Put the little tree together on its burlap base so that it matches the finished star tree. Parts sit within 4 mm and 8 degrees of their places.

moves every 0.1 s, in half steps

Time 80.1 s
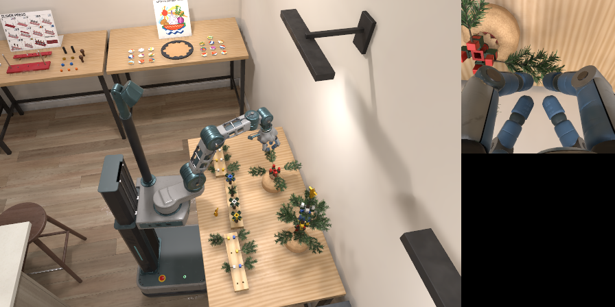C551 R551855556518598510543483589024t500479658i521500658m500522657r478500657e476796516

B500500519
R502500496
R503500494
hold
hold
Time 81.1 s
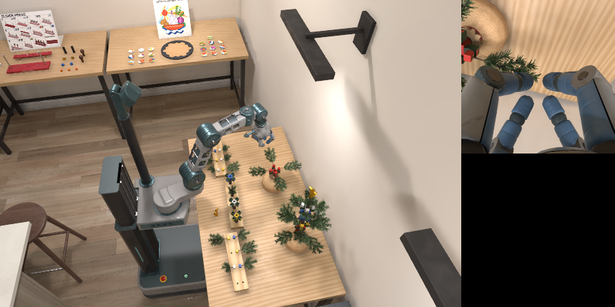C551 R544855561517598510519487597024t500479658i521500658m500522657r478500657e471794518

R427520512482416498500
R425524510482410500500
R421528511484408499500
R418532509484408499500
R416534507486408501500
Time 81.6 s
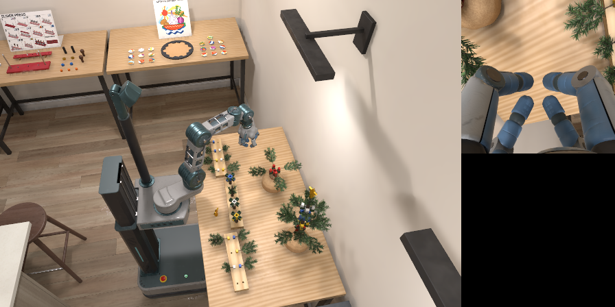C551 R523862563512599507442501581024t500479658i521500658m500522657r478500657e459790515

R418538507486406501500
R420542507488406501500
R420544509488406503500
R418544509490406503500
R418546507490408503500
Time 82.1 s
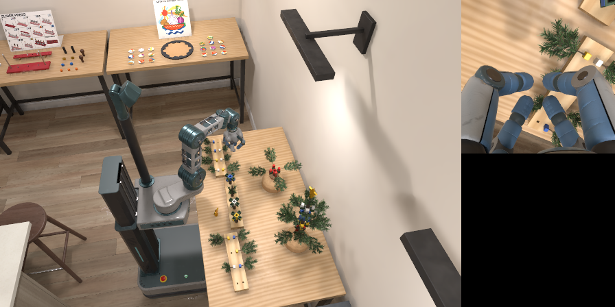C551 R501873566506600504400506507024t500479658i521500658m500522657r478500657e452789510

R418550507492408505500
R418552509492406505500
R426550508495410506500
R434548507497418506500
R452544504498440504500
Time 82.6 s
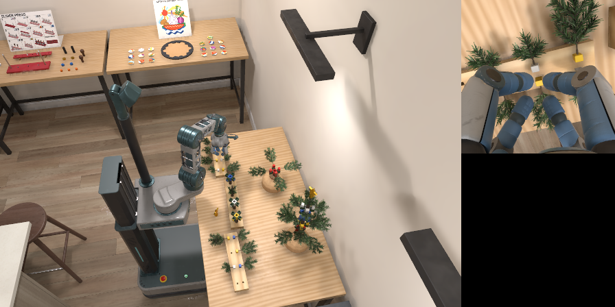C551 R481886568501600500427501431024t500479658i521500658m500522657r478500657e451789510

R470536503498462502500
R486520501500482502500
hold
R500500500
hold
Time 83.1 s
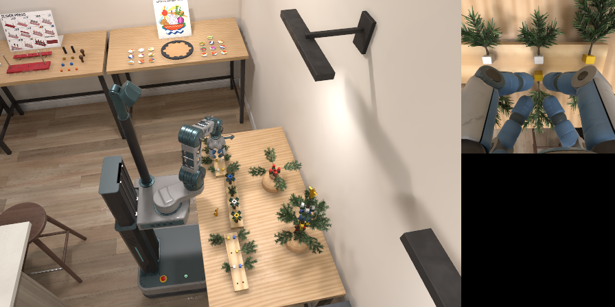C551 R477891568500600500441500419024t500479658i521500658m500522657r478500657e451789512

R500504500500500500500
R498524498
R496544496
R496550496
R496546496
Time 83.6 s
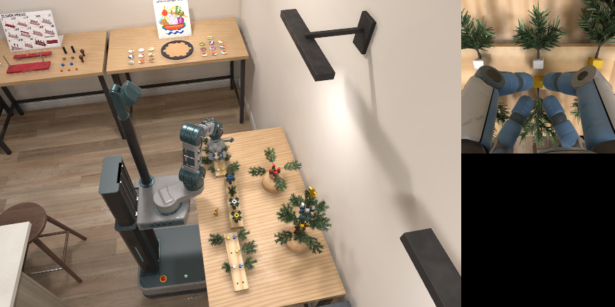C551 R476898568500600499441499419024t500479658i521500658m500522657r478500657e453790516

R498534496
R500520500
R500510500
hold
hold
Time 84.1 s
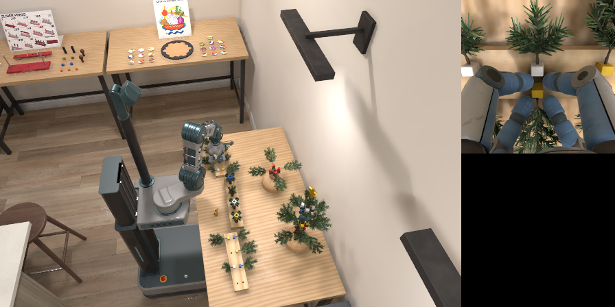C551 R476904567500600500441499419024t500479658i521500658m500522657r478500657e454790519

hold
Rt500505500i495500500m500495500r505500500
hold
Rt500505500i495500500m500495500r505500500
Rt500500499i494500500m500495500r505500500
Rt500502499i498500499m500499499r501500499
Rt500506497i493500496m500494496r507500496
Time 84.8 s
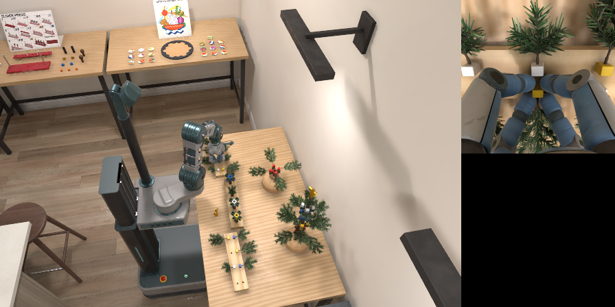C551 R476904567500600500441500419016t500482658i517500659m500517658r483500658e454790519

Rt500511495i487500492m500488493r513500493
Rt500512494i482500490m500483491r517500491
R500492500i483500491m500484492
R500478500m500485492
R502464496500502500500
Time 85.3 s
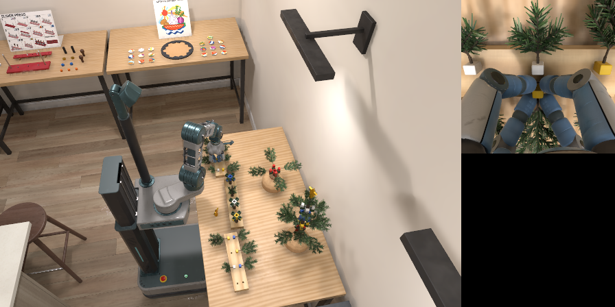C551 R476902567500600500441500419013t500484657i516500657m500516657r484500657e454790517

R505456488500506500500
R513450469500520500500e478492452
R521446438500542500500e472492430
R527446411500558500500
R533448393500566500500
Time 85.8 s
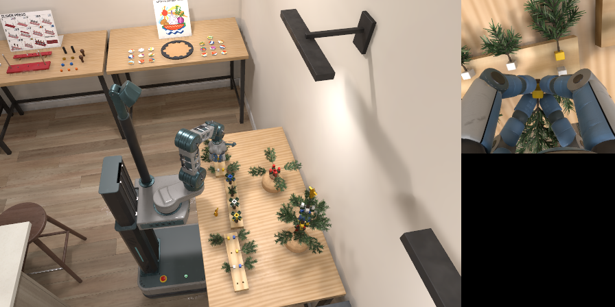C551 R479891558500600500425500434013t500484657i516500657m500516657r484500657e448788501

R535454391498570502500
R535462395498572502500
R537466397498572500500
R539468396498572500500
R537468395498572502500e464510475
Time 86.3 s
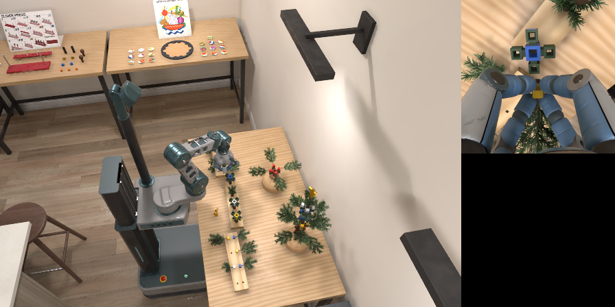C551 R489878527500600501400500499013t500484657i516500657m500516657r484500657e437791482

R537468397498570502500e467508485
R537470397498570500500e475506492
R537474395498572500500
R535478395498572500500
R535484395498572500500
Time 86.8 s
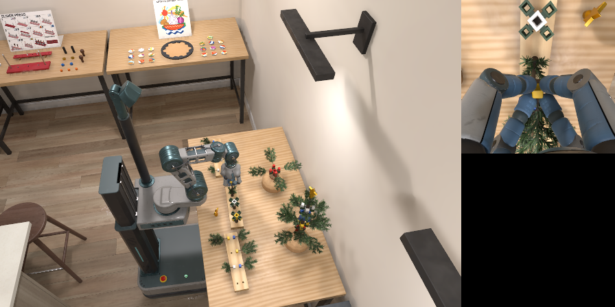C551 R499871500500600501420499560013t500484657i516500657m500516656r484500657e431792480

R535488395498570500500
R537492393498570500500
R536498397500568500500
R534510405500564500500
R526520428498552500500
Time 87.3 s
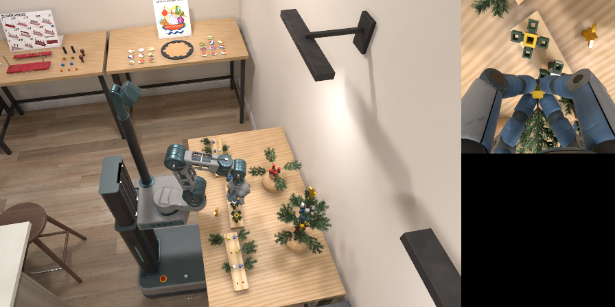C551 R508870472500600501471499596013t500484657i516500657m500516656r484500657e438790480

R516530454498532498500
R508526479498516498500
R503514494
hold
hold
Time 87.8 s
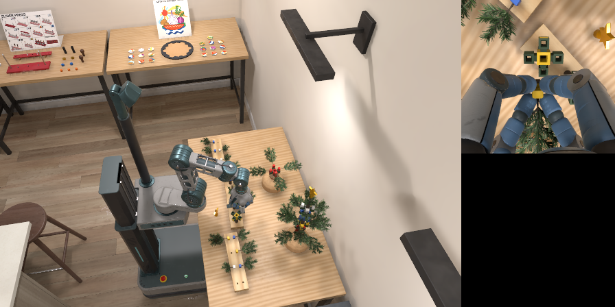C551 R511875466500600501487499599013t500484657i516500657m500516656r484500657e443789479

hold
hold
R494510502
R490522505500502500500
R491528507
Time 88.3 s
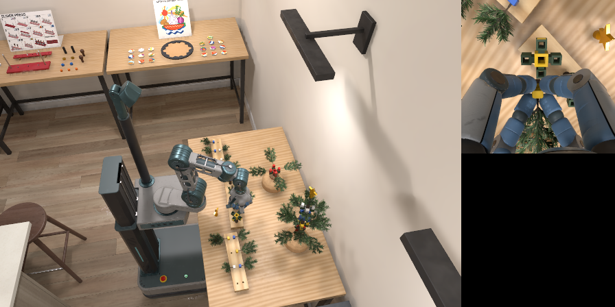C551 R510877466500600500487500599013t500484657i516500657m500516656r484500657e442789479

R491526507i484499491m500486493r517499491
R494516504
hold
hold
hold
R500500498500502502500
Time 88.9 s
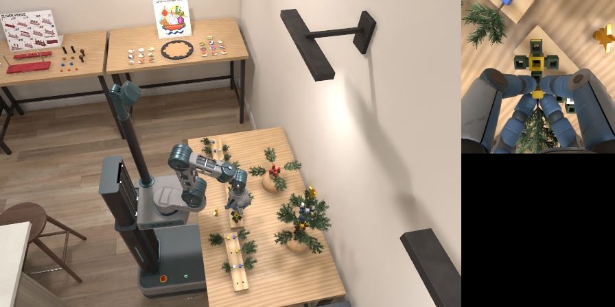C551 R508881467500600500488500599013t500484657i516500657m500516657r484500657e442789479

R502502498
R502504498t500510495i484499491r517499491
R500506498i484499491r517499491
Ri484499491r517499491
R500504500i484499491r517499491
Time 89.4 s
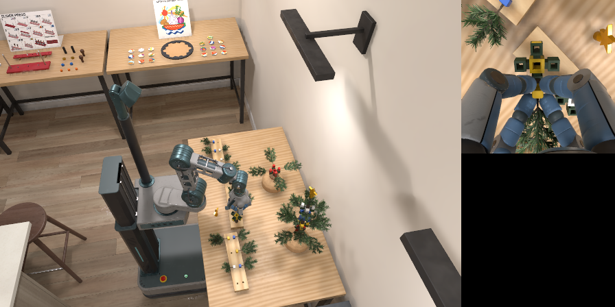C551 R509882467500600500488500599013t500484657i516500657m500516657r484500657e443789479

R502506500i484499491r517499491
R500508500i484499491r517499491
R500508500i484499491r517499491
R500508502i484499491r517499491
R500510502i484498491m499486493r517499491
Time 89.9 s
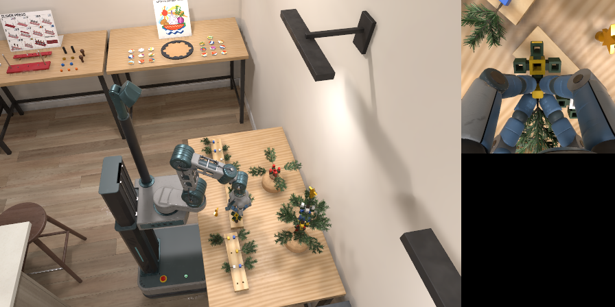C551 R509884467500600500488500599013t500484657i516500657m500516657r484500657e444789478

R498510500i484498491m499486493r517498491
R498510500i484498491r517498490
R500508502i484498491r517498490
R500506502i484498491r517498490
Ri484498491m499486493r517498491
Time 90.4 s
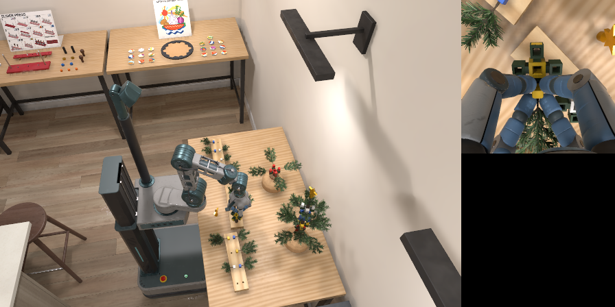C551 R509886467499600500488500599013t500484657i516500657m500516657r484500657e445789478

Ri484498491m499486493r517498491
Ri484498491m499486493r517498491
Rt500508497i488499494m499489495r513499494
Rt500503499i496500498m500496498r504500498
Rt500499500i501500500m500501500r499500500
Rt500497500i503500500m500503500r497500500
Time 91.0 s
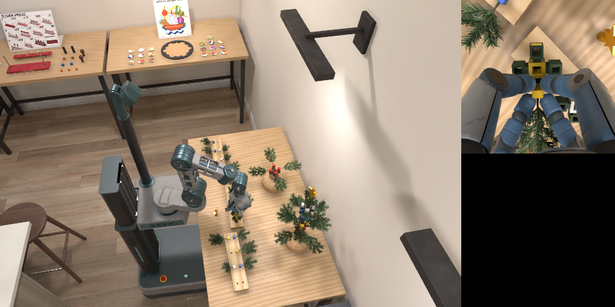C551 R509886467500600500488500599016t500482658i517500658m500517657r482500657e445789478

Ri503500500m500503500
hold
hold
hold
R500498500
R498496498
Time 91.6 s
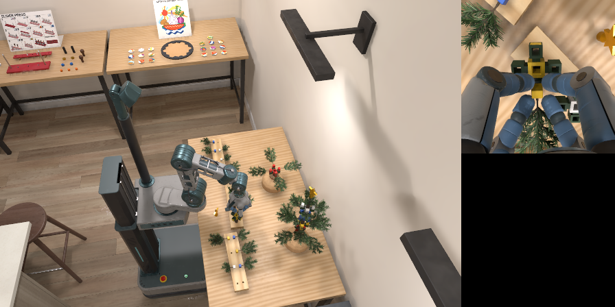C551 R508886467500600500488500599020t500480657i520500657m500519657r480500657e445789478

R498490496
R498476496
R499464494500502500500
R500468474500512500500t500499500i501500500e492500505
R497482444500522500500m500501500r499500500
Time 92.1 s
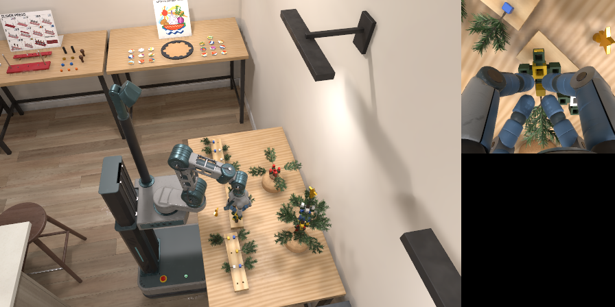C551 R508879463500600500494500600021t500480657i520500657m500519657r480500657e442789479

R496496410500536500500
R492506384500548500500t500499500i501500500
R493516374500554500500m500501500r499500500
R494526376498554500500
R492534382498550500500
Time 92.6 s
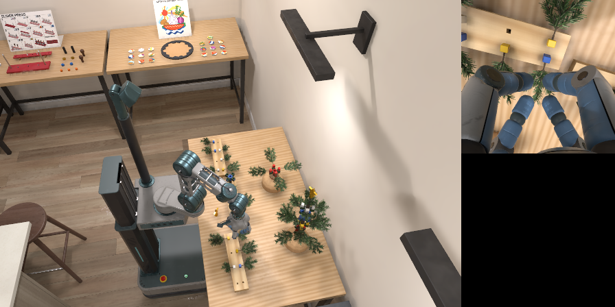C551 R506883433500600501538499593023t500479657i521500657m500521657r479500657e450788469

R489536393498546498500
R492536424498534498500
R496534458498518500500
R501522486498508500500
hold
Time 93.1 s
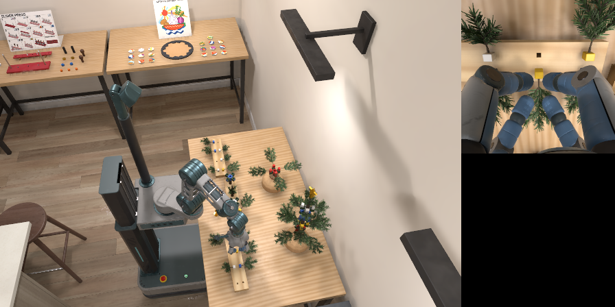C551 R505891418500600500557500582023t500479657i521500657m500521657r479500657e457789458

hold
hold
hold
R500500500
R498516500
R498542500500498500500
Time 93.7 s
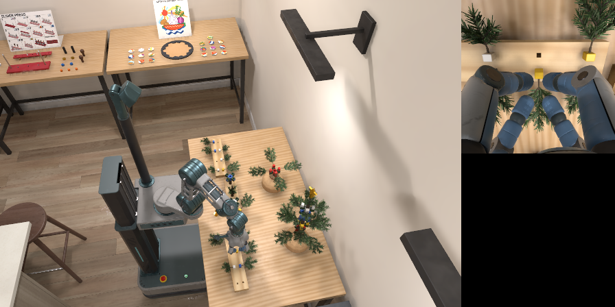C551 R505892419500600500557500582023t500479657i521500657m500521657r479500657e458789458

R498558500
R500556500
R500542500
R498528502
R498514502
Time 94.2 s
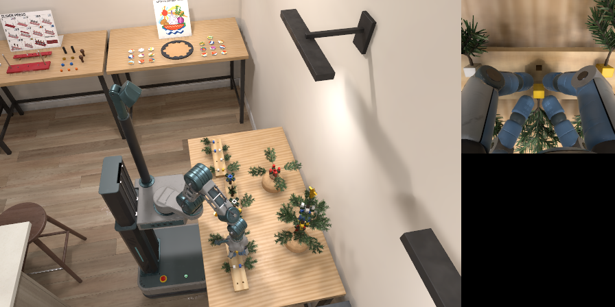C551 R505905419500600500556500583023t500479657i521500657m500521657r479500657e463791453

hold
R500500500
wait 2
Rt500505500i495500500m500496500r504500500
hold
Rt500505500i495500500r504500500
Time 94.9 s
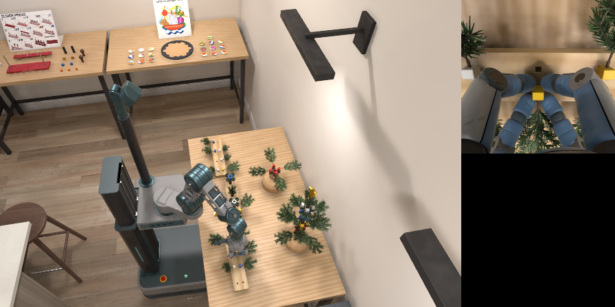C551 R505905419500600500556500583017t500483658i517500658m500519657r481500657e464791453

Rt500505500i495500500m500501500r499500500
Rt500501500i495500500r499500500
Rt500504498i494500497m500494497r507500497
Rt500506496i490500494m500487494r512500495
Rt500507496i489500493r514500494
R500494500r512500494
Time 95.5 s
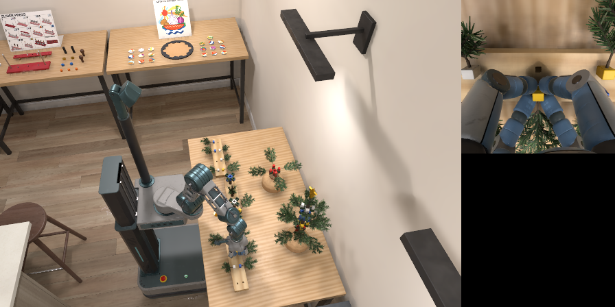C551 R505905419500600500556500583014t500486657i514500657m500518657r482500657e464791453

R498482500m500489495
R498466502500502500500
R496456504500510500500
R497452512502524500500
R500452524502542500500t500507497i488500494m500487494r514500494
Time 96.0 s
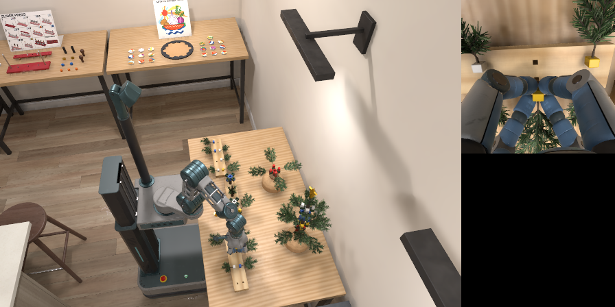C551 R504896420501600500563499578014t500486657i514500657m500518657r482500657e459790458

R501458532500558500500t500508496i487500493m500485493r515500492
R501464538500566500500t500509495i485500492m500484492r517500491
R497470538502570502500
R495474541502570502500
R495476541500570500500t500508496
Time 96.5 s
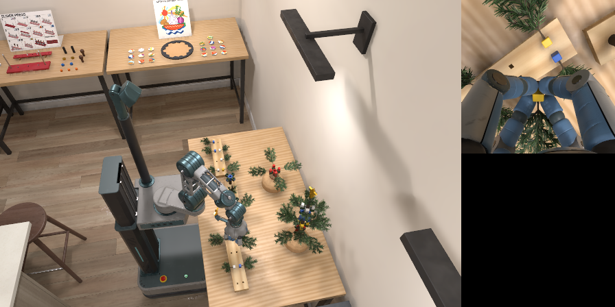C551 R504887430501600500596499529013t500486656i514500657m500518657r483500657e454788470

R498478542500570500500
R497480540502570502500
R497482540502570502500
R498482542500570500500
R496482545500570500500
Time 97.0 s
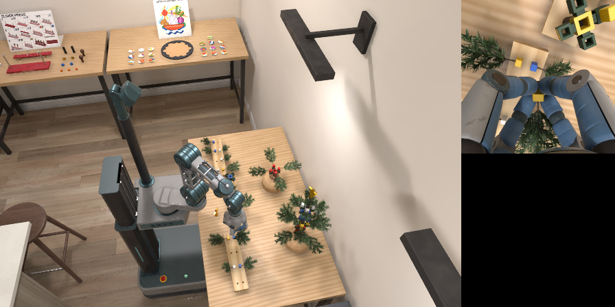C551 R503881441501600500594499465013t500486656i514500657m500518657r483500657e450788481

R498484542500570500500
R499488538502570500500
R499490538502570500500
R499490540500570500500
R499492540500568502500
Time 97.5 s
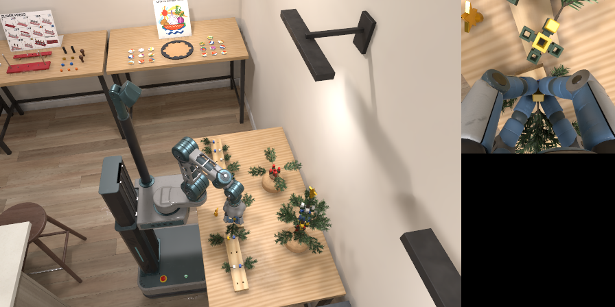C551 R502878452501600500553499416013t500486656i514500657m500518657r483500657e446789491

R499500536502564502500
R498508526502552500500
R498512518500536500500
R499510512500522500500
hold
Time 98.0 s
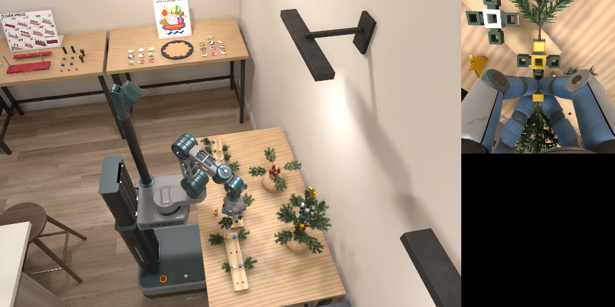C551 R502880458500600500514500401013t500486656i514500657m500518657r483500657e446789495

R500502500t500506497i488500493m500486493r515499492
Rt500504498i491500495m500488495r512499494
hold
R500502500
R502506500498500500500m500488494
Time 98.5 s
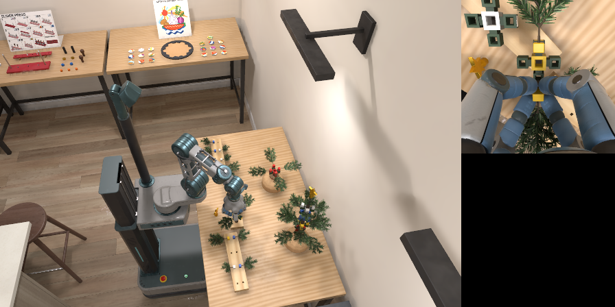C551 R502880458500600500514500401014t500486656i514500657m500518657r482500657e446789495

R502508502
hold
hold
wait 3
R500502500
R500506500
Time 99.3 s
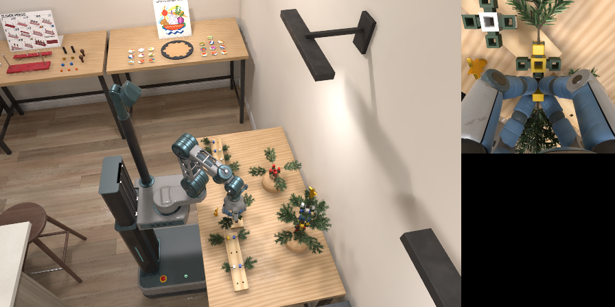C551 R502881459500600499514499401013t500486656i514500657m500518657r482500657e446788495

R500508500
R502506500
R502506500
R502508502i491499495r513499494
R502508502
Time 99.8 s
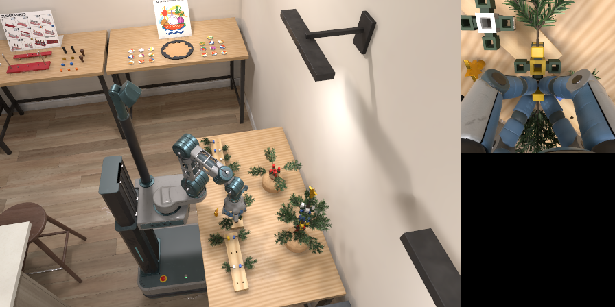C551 R503883459500600499514499401013t500486656i514500657m500518657r482500657e447788494

R502508502
R502510502i491499495r513499493
R502510502i491499495r513499493
R500510502i491499495r513499493
R500510502i490499495m500487493r514499493
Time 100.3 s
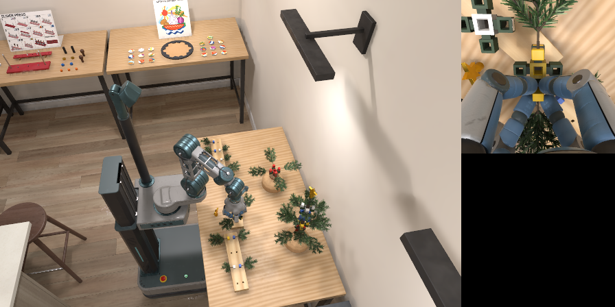C551 R503885459500600499514499401013t500486656i515500657m500518657r483500657e448788494

R500508502t500506498i488499494m500485493r515499493
Rt500507497i486499493m500484492r517499492
Ri486499493r517499492
Rt500508496i486499492m500483491r518498491
Ri486499492r518498490
Ri486498492r518498490
Ri486498492r518498490
Ri486498492r517498490
Ri486498492r517498490
Rt500504498i491499496m500489495r511499495
Rt500501499i499500499m500498499r502500499
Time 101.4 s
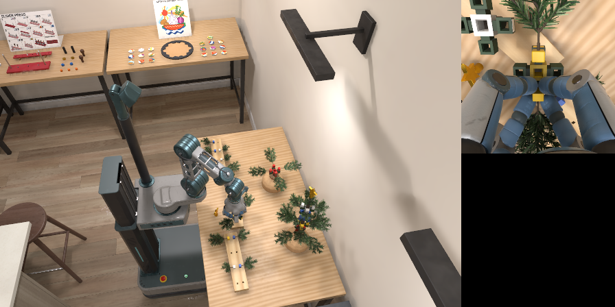C551 R503886459500600499514499401014t500485657i515500657m500518657r482500657e448788494

Rt500498500i502500500m500502500r498500500
Rt500496500i504500500m500504500r496500500
hold
R500500500
Rt500498500i502500500r501500500
Rt500498500i502500500m500499500r501500500
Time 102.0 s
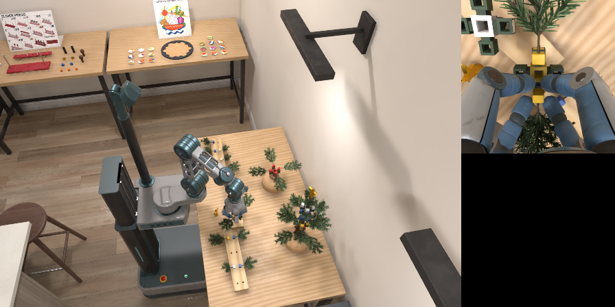C551 R503886459500600499514499401022t500481657i518500657m500522657r479500657e448788494

R500498500i502500500
R500496500
R500488502
R500472502
R499452494500504500500
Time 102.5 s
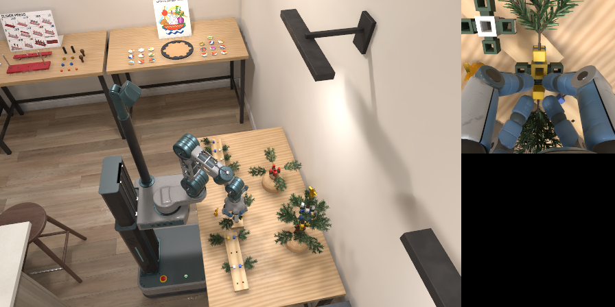C551 R503883460500600499514499401023t500480657i520500657m500521657r479500657e447788495

R494432480500516500500
R489430461500536500500
R479452438502558502500t500499500i501500500
R473486420502574502500r499500500
R470524410502578502500
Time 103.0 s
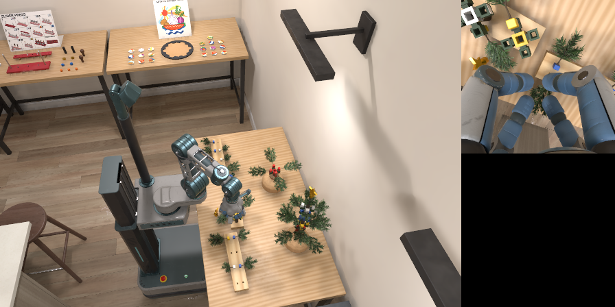C551 R499870447500600500475500403023t500479657i521500657m500521657r479500657e446789494

R474554424500566500500
R482578455498540500500
R493582487498518500500
R498568500
R500546502
